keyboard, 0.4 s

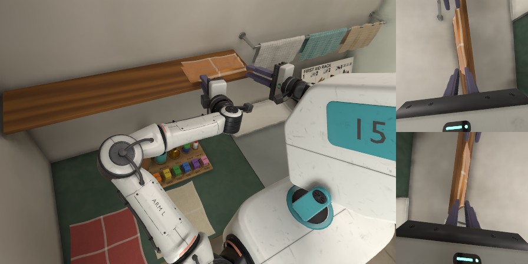R 264 559 746, -59 30 75, -13 -95 28, 17. L 85 558 661, -22 30 93, 13 95 -28, 18. Base. Camera 1792, 9 79 61, 99 -12 0

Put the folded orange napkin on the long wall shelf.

R> d7 r4 s15 z5 L> d7 r4 s15 z5
